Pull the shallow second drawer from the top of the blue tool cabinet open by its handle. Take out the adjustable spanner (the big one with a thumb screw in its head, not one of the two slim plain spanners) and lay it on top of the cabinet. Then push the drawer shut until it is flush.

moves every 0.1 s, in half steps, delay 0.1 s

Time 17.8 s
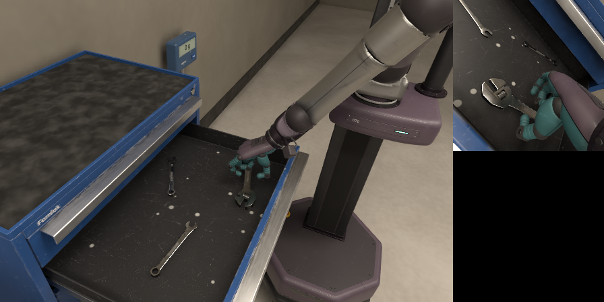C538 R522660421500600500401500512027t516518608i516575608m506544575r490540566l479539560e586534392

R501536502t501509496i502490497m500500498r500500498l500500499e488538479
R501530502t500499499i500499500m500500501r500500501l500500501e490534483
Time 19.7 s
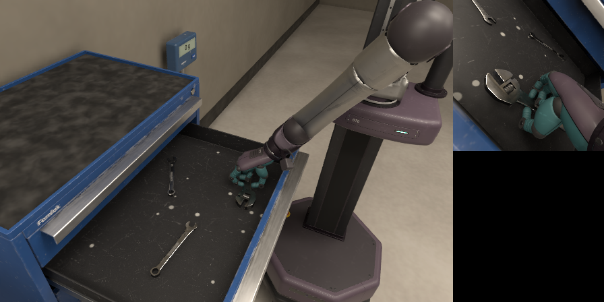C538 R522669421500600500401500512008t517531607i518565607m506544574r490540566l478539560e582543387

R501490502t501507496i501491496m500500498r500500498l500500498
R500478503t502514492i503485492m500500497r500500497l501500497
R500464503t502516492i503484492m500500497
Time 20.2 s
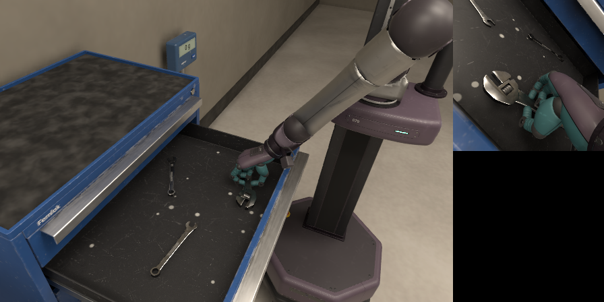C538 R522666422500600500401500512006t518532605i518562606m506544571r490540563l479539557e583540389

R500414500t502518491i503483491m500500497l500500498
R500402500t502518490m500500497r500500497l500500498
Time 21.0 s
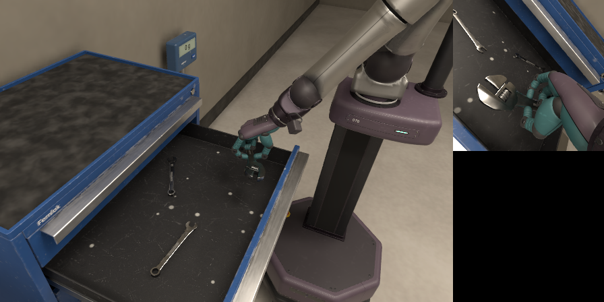C538 R522641421500600500401500512004t516533607i522561607m506544565r490541557l479541552e595516406

hold
Rt505519489r500501499l500501499
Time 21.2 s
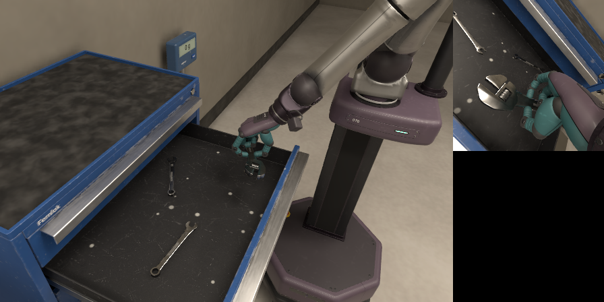C538 R522640421500600500401500512005t516533607i522561607m506545563r490541557l478541552e596515407

hold
R497488502
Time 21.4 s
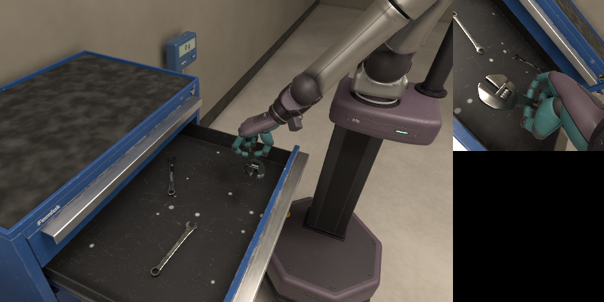C538 R522640421500600500401500512005t516533607i522561607m506545563r490542557l478542551e596515407

R487468507500502500500
R476438508
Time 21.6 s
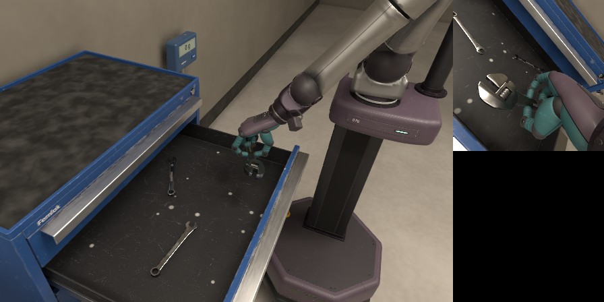C538 R522639421500600500401500512005t517533607i522561607m506545563r490542556l478542551e596514408

R463408507
R454386508
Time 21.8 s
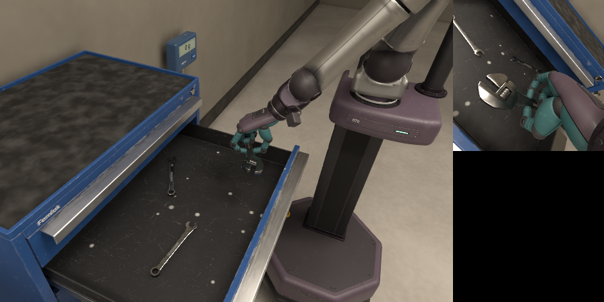C538 R520636421500600500401500513005t517533607i522561607m506545563r490542556l478542551e597512411

R448370513t505519488r500501500
R444364518
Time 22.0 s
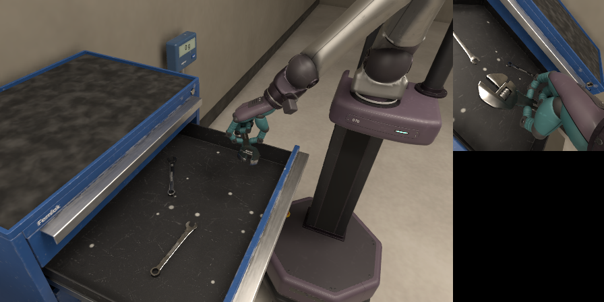C538 R517627422500600500401500513005t517533607i522561607m506545563r490542556l478542551e600507419

R436364521500502500500
R420382523
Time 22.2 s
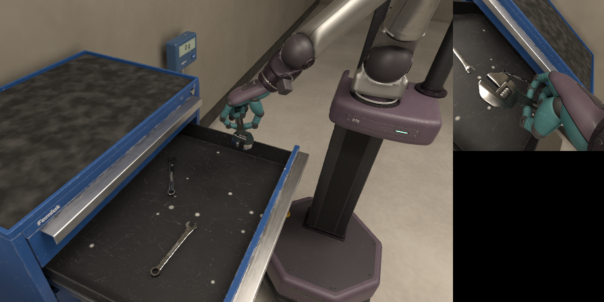C538 R512616423500600500401500513005t518533607i522561607m506545563r490543556l478542551e602502428

R397412525
R375446526
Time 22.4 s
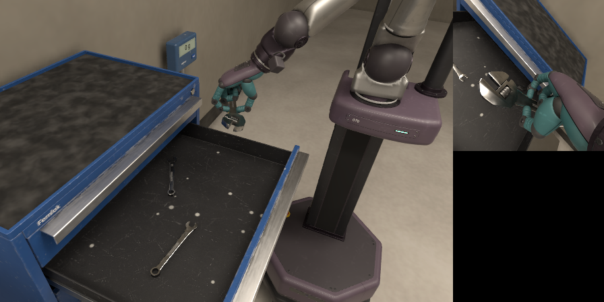C538 R506605425500600500401500513005t518533607i522561607m506545563r490543556l478542551e603500435

R362474528
R358490528498502501500
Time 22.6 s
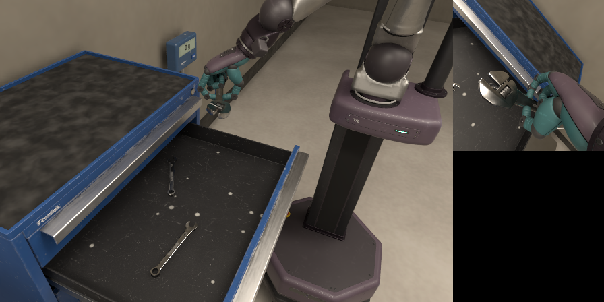C538 R497600427500600500401500514005t518533607i522561607m506545563r490543556l478542551e598500436

R356496530t505519488
R358496528
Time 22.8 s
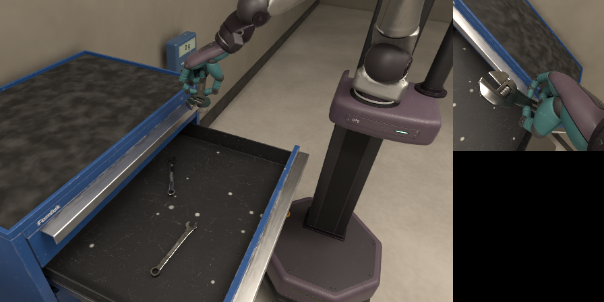C538 R488599428501600500401501514005t518533607i522561607m506545563r490543556l478542551e589503434

R359498530
R361500529
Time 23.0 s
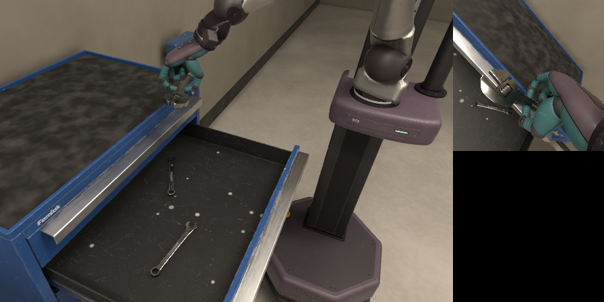C538 R473599431501600500401501514005t520533607i522561607m506545563r490543556l478542551e579507433

R359502527500502503500
R365514525
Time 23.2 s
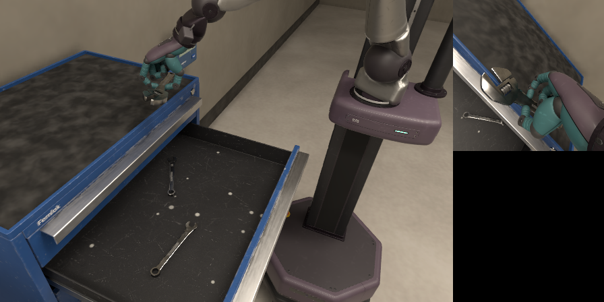C538 R461599434501600500401501514005t520532607i522561607m506545563r490543556l478542551e569511434

R380534522
R405552519
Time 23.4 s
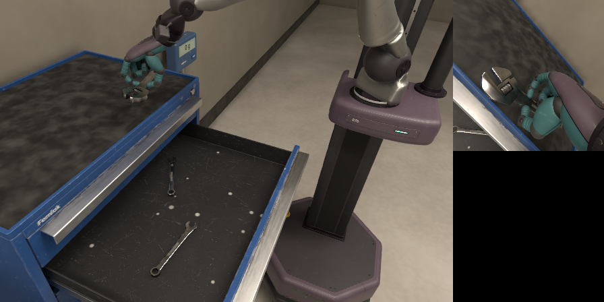C538 R449599436501600500401501515005t521532607i522561607m506545563r490543556l478542551e560517434

R433564514
R459564508
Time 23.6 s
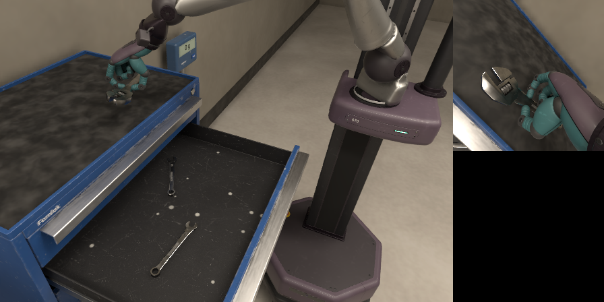C538 R440604438501600500401501515005t521532607i522561607m506545563r490543556l478542551e552524435

R476556505
R488546504
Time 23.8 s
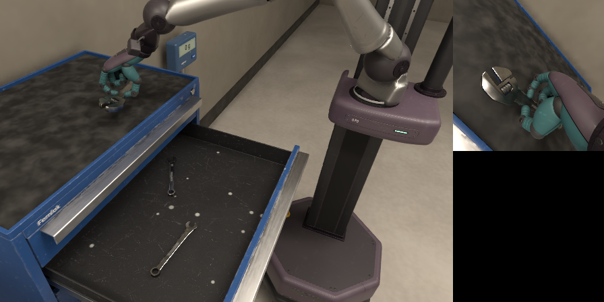C538 R436608439501600500401501515005t521532607i522561607m506545563r490543556l478542551e547529436

R495538504
R500530500
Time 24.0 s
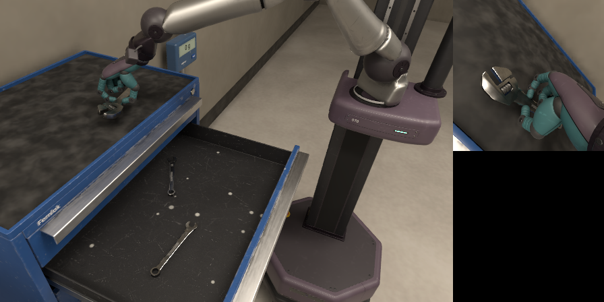C538 R434614439500600500401500515005t521532607i522561607m506545563r490543556l478542551e545531436

hold
hold
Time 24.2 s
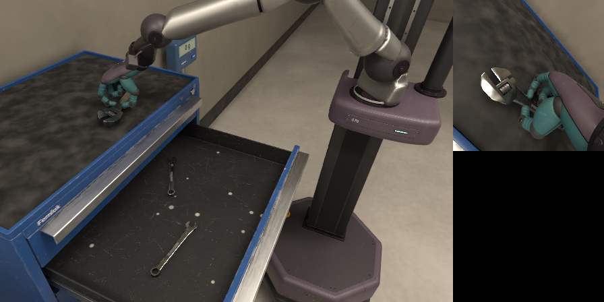C538 R434616439500600500401500515005t521532607i522561607m506545563r490543556l478542551e544533436

hold
R504508499
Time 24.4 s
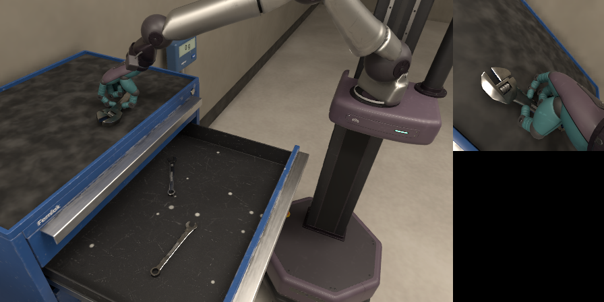C538 R434617439499600500401500515006t521532607i522561607m506545563r490543556l478542551e544533436

hold
hold
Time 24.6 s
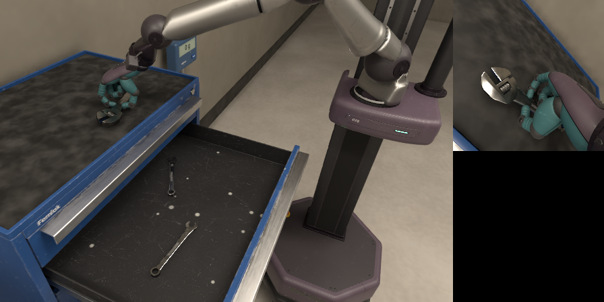C538 R434617439499600500401500515006t521532606i522561607m506545563r490543556l478542551e544533436

Re500508483
Re501516467
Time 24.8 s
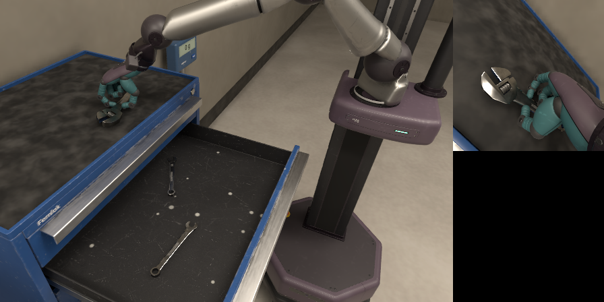C538 R434617439500600499401500515006t521532606i522561607m506545563r490543556l478542551e544533436

R504508499e502524452
Re503528446
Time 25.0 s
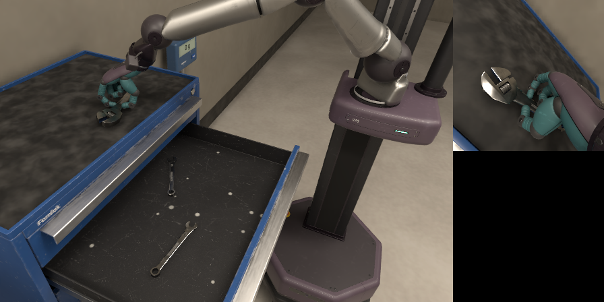C538 R434617439500600499401500515006t521532606i522561607m506545563r490543556l478542551e544534434

Re503532443
Re502536442
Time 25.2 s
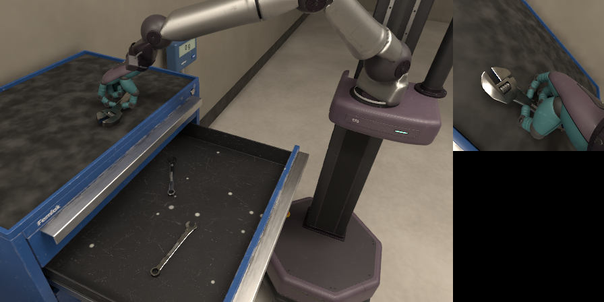C538 R434617439500600499401500515006t521532606i522561607m506545563r490543556l478542551e544536430

Re502542442
Re501548443
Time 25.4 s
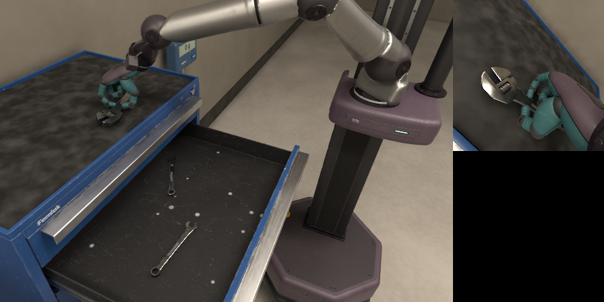C538 R434617439500600499401500515006t521532606i522561607m506545563r490543556l478542551e545538426

Re502552444
Re500558446
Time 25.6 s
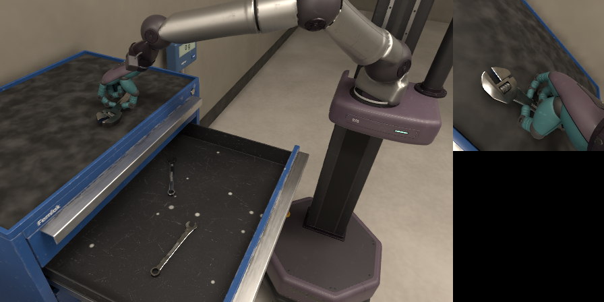C538 R434617439500600499401500515006t521533606i522562607m506545563r490543556l478542551e545542421

Re499564447
Re498570450
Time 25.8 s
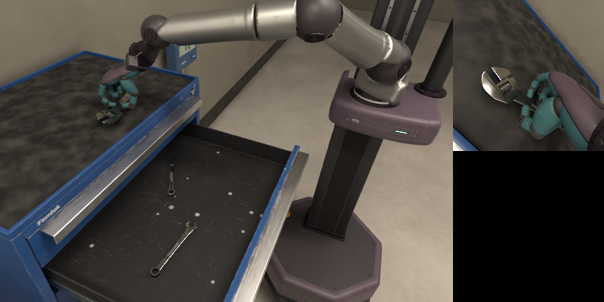C538 R434617439500600500401500515006t521533606i522562607m506545563r490543556l478542551e545546417

R504508499t502516492i499484492e497572455
Rt501506497i499494498
